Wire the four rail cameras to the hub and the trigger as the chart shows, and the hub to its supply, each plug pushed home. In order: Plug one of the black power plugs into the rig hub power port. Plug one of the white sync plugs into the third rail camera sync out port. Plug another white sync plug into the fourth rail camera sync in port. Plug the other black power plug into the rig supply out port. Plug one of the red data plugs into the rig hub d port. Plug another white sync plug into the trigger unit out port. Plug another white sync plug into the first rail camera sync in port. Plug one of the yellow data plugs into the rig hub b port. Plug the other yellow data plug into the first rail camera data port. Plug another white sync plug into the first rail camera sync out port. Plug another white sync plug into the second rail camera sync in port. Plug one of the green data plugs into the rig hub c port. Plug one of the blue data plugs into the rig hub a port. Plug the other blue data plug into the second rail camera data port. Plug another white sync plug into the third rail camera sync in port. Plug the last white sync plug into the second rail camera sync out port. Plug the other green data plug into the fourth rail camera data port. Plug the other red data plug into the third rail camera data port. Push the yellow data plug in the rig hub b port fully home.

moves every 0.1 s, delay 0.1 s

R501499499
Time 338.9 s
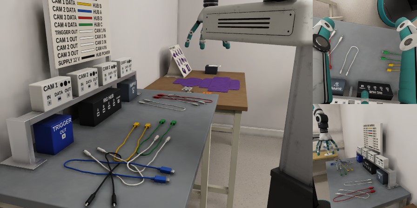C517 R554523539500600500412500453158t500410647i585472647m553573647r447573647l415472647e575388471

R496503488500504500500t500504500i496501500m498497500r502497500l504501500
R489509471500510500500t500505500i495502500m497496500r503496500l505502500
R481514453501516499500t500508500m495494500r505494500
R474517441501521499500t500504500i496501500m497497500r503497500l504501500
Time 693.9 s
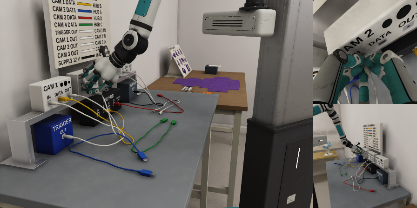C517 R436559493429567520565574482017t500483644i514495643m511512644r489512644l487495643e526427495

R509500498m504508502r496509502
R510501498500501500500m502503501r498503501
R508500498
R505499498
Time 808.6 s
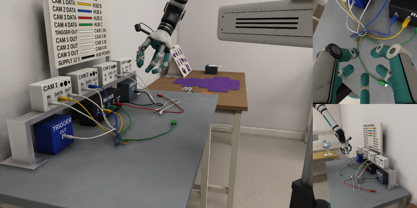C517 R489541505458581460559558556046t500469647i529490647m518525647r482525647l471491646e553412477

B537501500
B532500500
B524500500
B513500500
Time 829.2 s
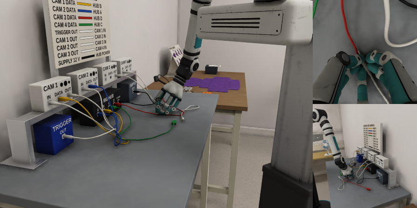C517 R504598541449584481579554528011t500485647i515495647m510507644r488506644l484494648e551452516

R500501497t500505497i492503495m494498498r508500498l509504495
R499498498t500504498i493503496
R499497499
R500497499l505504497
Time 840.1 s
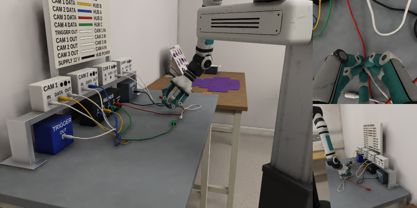C517 R509589542436576484574565518015t500485644i510496642m511511644r489511644l489496641e559446517

R454477467500514500500r507495496
R451474477500518500500
R453467489500519500500i497501498
R457462498500519501500
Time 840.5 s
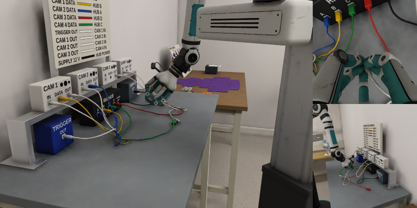C517 R489580529435576497576565503015t500485644i509497642m511510644r489511644l491497641e544434507

R460458506501517501500
R461460511500515500500
R461469514500511500500m493495495
R462480514500507501500
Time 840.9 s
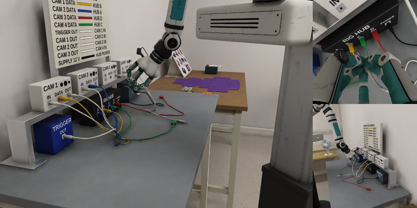C517 R471564531436576513574565484014t500486643i509497641m511510644r489510644l491497641e535421494

R470491511
R480497507501501500500
R488499504501501500500
R493499502
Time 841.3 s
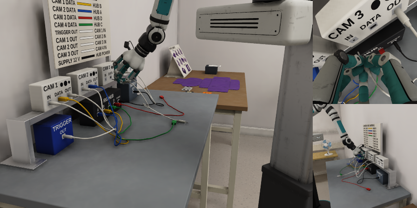C517 R458559536437576517573565480013t500486643i508496641m511510643r489510644l491497641e531422490

R497499500
R500499500
hold
hold
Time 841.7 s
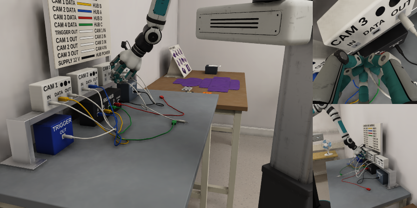C517 R455559536437576518573565479013t500486643i508496641m511510643r489510644l491497641e529422490

hold
R500498500
R499498500t500506496i493503495m490492492r510491492l506502495
R499498500t500507496i492503495m489491492r511490492l507503495
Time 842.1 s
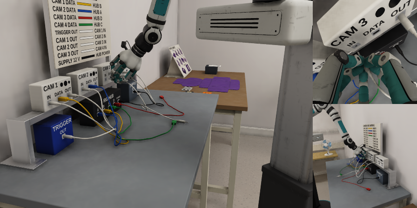C517 R455559537437576518573565479013t500486643i508497641m511510643r489510644l491497641e529422490

R499498499i492503494r511491492l507503495
hold
hold
R502498500
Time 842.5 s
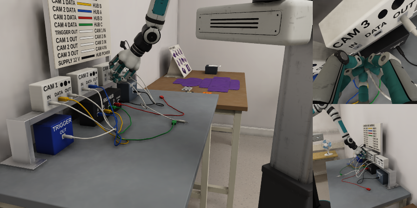C517 R454559536437576518573565479011t500488642i508497641m510509643r489509643l491497640e529423489

hold
R501499500
R499501501500502502500
R497502502501504503500
R498501501
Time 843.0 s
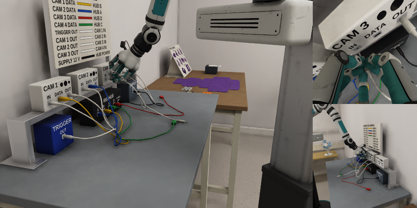C517 R453559537436575519571567478011t500488642i508497641m510509643r489509643l491497640e529423490

R499499500500501501500
hold
hold
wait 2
R501499499
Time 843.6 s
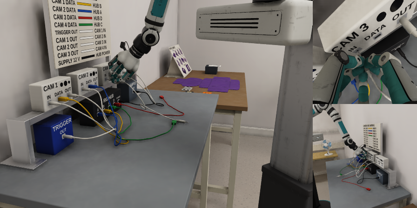C517 R452560537436574521570568477011t500488642i508497641m510509643r489509643l491497640e528424490

hold
R500499500
R499499500
R498499500
R498499500
hold
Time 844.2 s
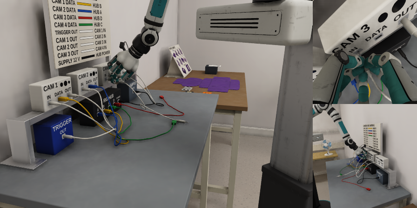C517 R451560537436574521570568477011t500488642i508497641m510509643r489509643l491497640e528424490

hold
R501499499
hold
hold
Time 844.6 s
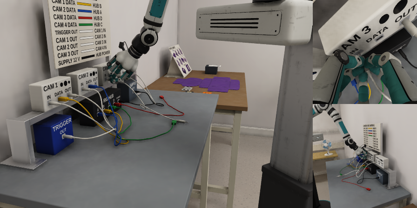C517 R451560538436574521570568477011t500488642i508497641m510509643r489509643l491497640e527425489

hold
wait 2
R500499500501500501500t500505497i493503495l506502496
R499499500t500504497i494502496m491493493r509493493l505502497
R499500500500500501500t500503498i495502497m491494494r509494494l504502498
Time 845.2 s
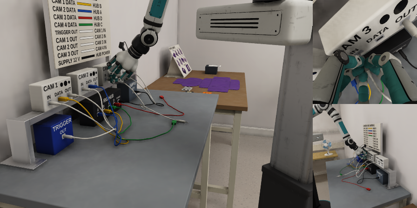C517 R451560538435573521569568477011t500488642i508497640m510509643r489509643l491497640e527425489

R498499501500500502500i496502497m492494494l503501498
R498499501t500502499i496501498m492494495r508495495
R497499501501500502500m492494495l503501499
Ri497501498
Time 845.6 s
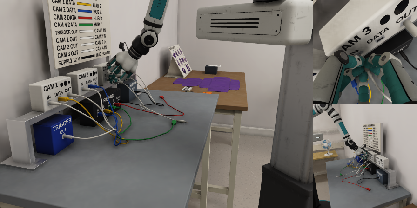C517 R450560538434572521568569477012t500487642i508497640m511510643r489510643l491497640e527426490

R496498501501500502500m493495495l502500499
Rt500501499i498501499m493495496r507495496
R498499501m493496496r507496496l501500499
R502499499t500498500i502499501m496499498r505499498l497499501
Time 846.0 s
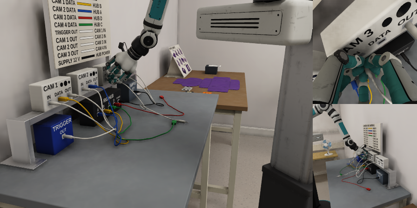C517 R449560538433571522567571478013t500487643i508497641m511510643r489510643l491497640e527426490

R504498498500499501500t500495502i508498504m499504501r501504501l492498504
R505498497t500489504i515496506m503510503r497510503l486496506
R508499497500499502500i514496505m503511503r496511503l487496505
R509499497501499502500m504510503r496509503
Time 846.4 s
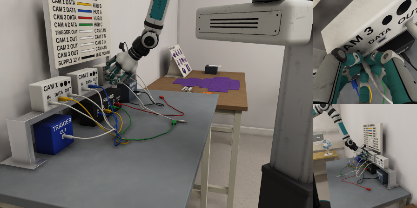C517 R450560537432570521567571479025t500479646i518494645m512516645r488516645l482494645e527426490

R510500498501499502500m502504501r498503501
R508501498501499502500t500499500m501500500
R506501498500499502500
R504500498
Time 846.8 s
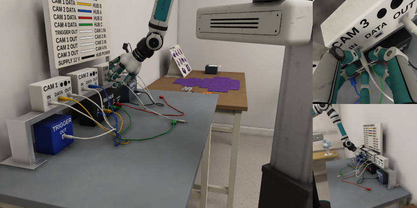C517 R453560537429568521565574481035t500475647i524492647m515521647r485521647l476492646e528426491

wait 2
R501499500
Rt500502500i498500500m499499500r501498500l501500500
R501498500t500505500i495501500m497496500r503496500l504501500
R501496500t500506500i494502500m496495500r504495500l506502500
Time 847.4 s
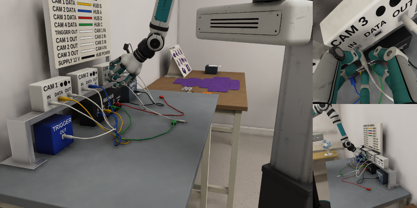C517 R454561536429567521565574481034t500476647i523492647m515520647r485520647l476492646e529426492

Rt500506500i492503500m495493500r505493500l508503500
R500498500t500506500l510503500
R499499501t500505500i495502500m497495500r503495500l505502500
Rt500505500i495502500m497495500r504495500l505502500
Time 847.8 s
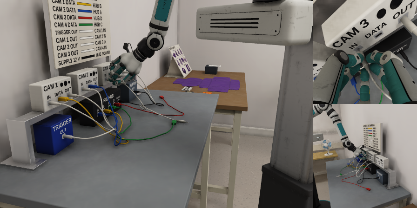C517 R453560537429567521565574481018t500484647i516495647m510514647r490514647l485495647e529426492

R500499500m498497500r502497500
R499498501t500504497i494502496m496495496r504495496l507502496
R497497501t500508494i488503492m492490491r508489491l512504492
R495496502t500511493i484505489m489485488r511485488l517505489
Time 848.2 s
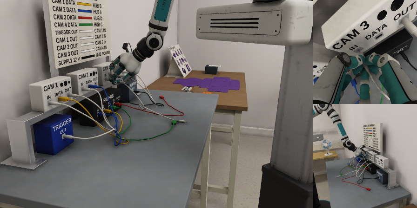C517 R452560537429567521565574480011t500487646i511497646m508511647r492511647l489497646e529426492

R494496502i486505491l515505490
R494496502m490487490
R493497503
R491497503501500501500l514503491
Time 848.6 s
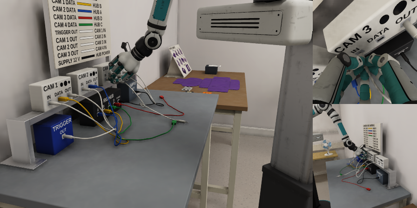C517 R451559538430568521565573480009t500490644i510497645m508511645r492510646l490498645e528426491

R490497504
R490497503
R490497504
R490497504
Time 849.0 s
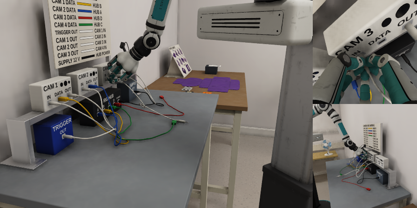C517 R450559538430568521565573480009t500491644i510498644m508512646r492512646l490499644e527427491

hold
R493497503
R497498502
R500498501t500505497i490502494m492488493r508488492l511502494
R502498501t500502499i496501498m497496498r503496498l504501498
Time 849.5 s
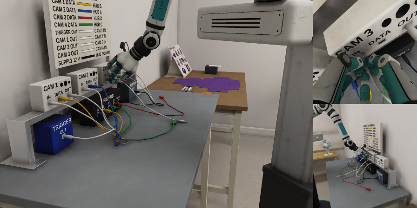C517 R450559538430568521565573480009t500491644i510499644m508512646r492512646l490499644e528427491

R503498500t500500499i500501500m500501500r500501500l500501500
R504498499i501501500r500501500l500500499
R505499499t500501499i499501499l501501499
R505499498t500501500i499500499l501500499
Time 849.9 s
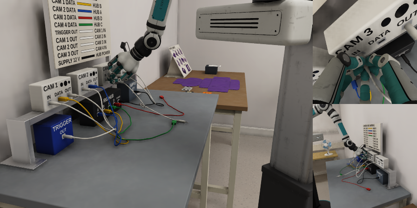C517 R450559538429567521564574481012t500489644i511498645m509513646r491513647l489499645e528426491

R505498498t500499500i501500499m501501499r499501499l499500499
Rt500495501i506498500m503505500r497504500l494498500
Rt500489501i510496501m507509500r495507500l489495501
Rt500488502i511495502r494507501l488495502
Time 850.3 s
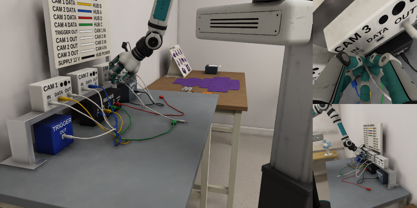C517 R452559538429567521564574481015t500488644i512498645m509514646r490514646l487498644e529426491

Rt500491502i509496502m504504501l492496502
Rt500495501i505497501
R502497499r499501500l498498501
R504489497i501499500
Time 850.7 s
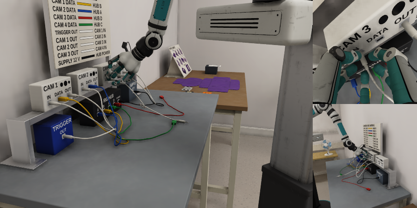C517 R452559538429567521564574481035t500476646i523493647m515521647r485521647l477493646e529426491

R507479495500498500500t500498500i502499500m501501500l498499500
R512477490499490498500t500498500r499501500l498499500
R516479486499482497500
R518485483499477495500t500497500i503499500m502502500r498503500l497499500
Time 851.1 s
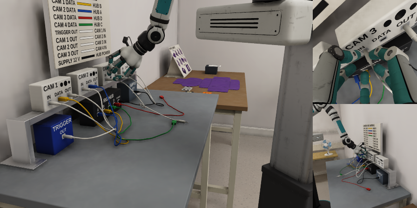C517 R454552535429568517566573485037t500474646i525492647m516522647r485521647l475492647e532420490

R518489481500474495500
R517491480500472495500m501501500r499501500
R518491476500469494500t500498500i502499500m501502500r499502500l498499500
R520490473501467493500
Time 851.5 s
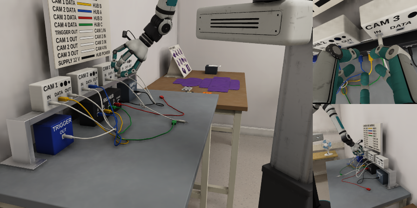C517 R461547527432573491572569510042t500471646i528491647m517523647r483524647l472491647e538415491

R521491473502468493500
R518492477502472495500i501500500l499500500
R514494482502478496500
R509495488501485497500
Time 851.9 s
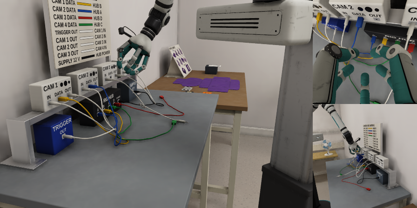C517 R469544515449579467566561544045t500469646i529490647m518525647r482525647l471490647e539412490

R506496493500491498500
R504497495500494499500
hold
R502499498500499500500
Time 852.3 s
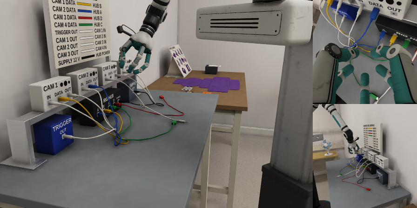C517 R472543512457581460560559555046t500469646i529490647m518525647r482525647l471490647e539411489

R502499499
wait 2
B501498500
B504493500
B508486500
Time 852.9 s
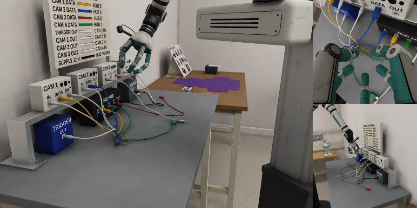C517 R472543511458581460559558555046t500469646i529490647m518525647r482525647l471490647e539411489

B513478500
B517471500
B521465500
B525459500
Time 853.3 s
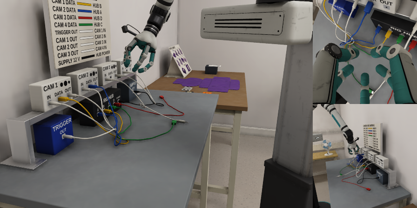C517 R477543520458581460559559555046t500469646i529490647m518525647r482525647l471490647e544411497

B528454500
B530450500
B532446500
B534442500
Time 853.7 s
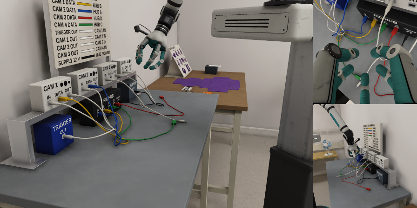C517 R489543539458581460559559555046t500469646i529490647m518525647r482525647l471490647e556411517

B536440500
B537439500
B537439500
B536439500
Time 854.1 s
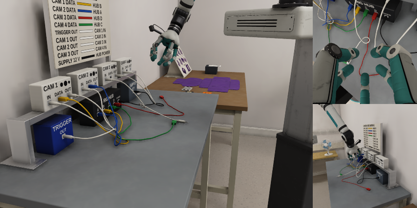C517 R504543565458581460559559555046t500469646i529490647m518525647r482525647l471490647e571411542

B535440500
B534442499
B533445499
B531449500
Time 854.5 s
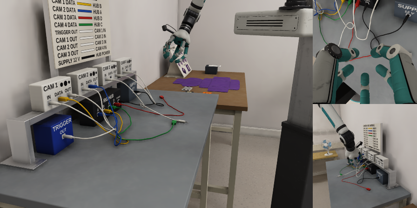C517 R520543590458581460559559555046t500469646i529490647m518525647r482525647l471490647e587411567

B528453500
B525459500
B521465500
B517471500
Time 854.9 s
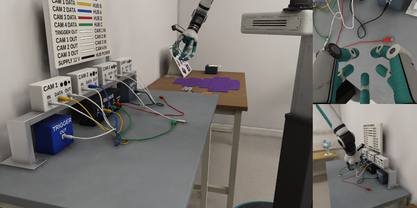C517 R532543611457581460559559555046t500469646i529490647m518525647r482525647l471490647e599411588

B513477500
B509484500
R500499499 B505492500
hold
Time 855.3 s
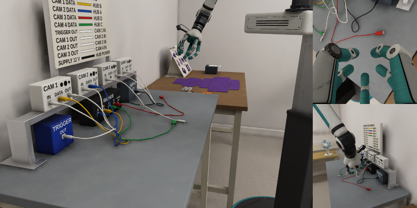C517 R539543621457581460559559555046t500469646i529490647m518525647r482525647l471490647e605411598

hold
hold
hold
hold
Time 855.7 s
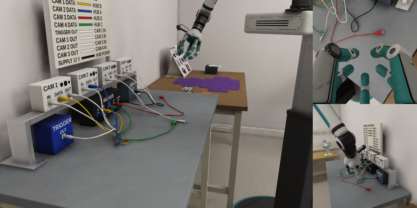C517 R538543621458581460559558555046t500469646i529490647m518525647r482525647l471490647e606411599

R500503481501490499500t500498500i502500500m501502500r499501500l498500500
R496508460503480498500
R492513443505472497500m501501500
R491516435506467497500i499500500l500499500
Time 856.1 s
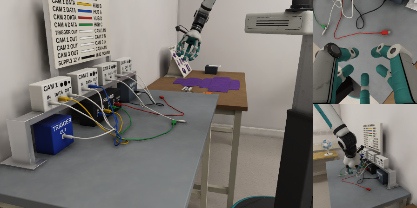C517 R538545614465582456552557564048t500468646i531490647m519526647r482526647l469490647e602412596

R492518433506464497500t500501500i499500500l501500500
R493518436506463498500
R494516435506464499500
R493514433505465500500m499499500r500499500
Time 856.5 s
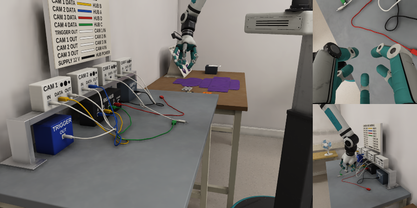C517 R534553586493588453514548587048t500468646i530490647m519526647r481526647l470490647e589415584

R493514433503467500500
R492515435502469500500
R491517437500472501500
R491519438498473500500
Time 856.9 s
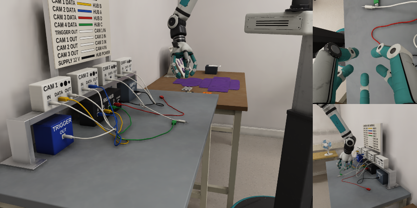C517 R531560558516590460470543585047t500469646i530490647m518525647r481525647l470490647e578419566

R492518438498474499500
R493516438498475499500r500501500
R494517440498475499500
R496521445498475499500t500499500m501501500l499500500
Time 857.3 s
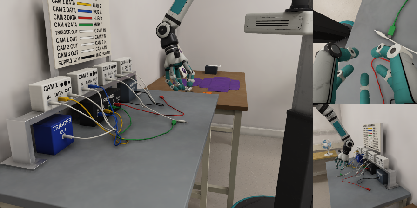C517 R527568531531589468440545566047t500469646i530490647m518525647r481525647l470490647e569430549

R500529458499479500500
R504533473499485500500i501500500
R505528487499491500500
R504519495500495501500
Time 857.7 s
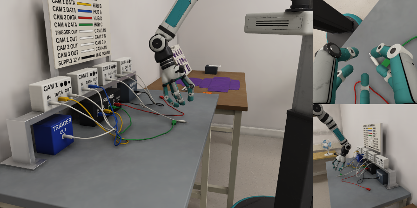C517 R527580513542588478423547543049t500468646i530490647m519526647r481526647l469490647e565444535

R503511498500498501500
R502506499
R501503500
R501500500
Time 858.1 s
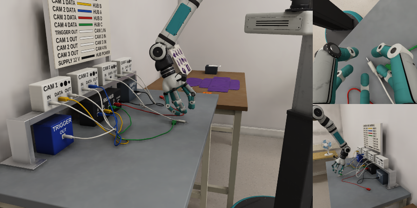C517 R528586511542588480421547540049t500468646i531490647m519526647r481526647l469490647e564450533

hold
hold
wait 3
R501499501
hold
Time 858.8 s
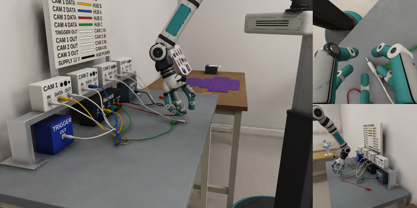C517 R528586511542588480421547540049t500468646i531490647m519526647r481526647l469490647e564450533

hold
hold
R502510502t500503500i496501500m498497500r502497500l503501500
R502521504i496501499m497497499r503496499l504501499
R501524504t500505498i493502497m495494497r505493497l508502497
